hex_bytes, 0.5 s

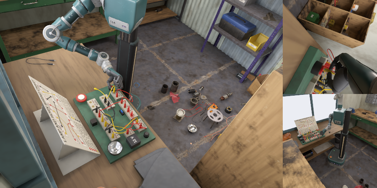R -34 942 854, -6 35 -94, 100 1 -6, 0, tips 18 35 106, 19 56 108, 7 45 63, -10 43 56, -22 42 50. Base. Camera 1791, 10 74 67, 99 -14 0

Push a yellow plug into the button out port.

8127FE805800800800FFF8098547CD8177B97CB800800800800800800800800800800800800
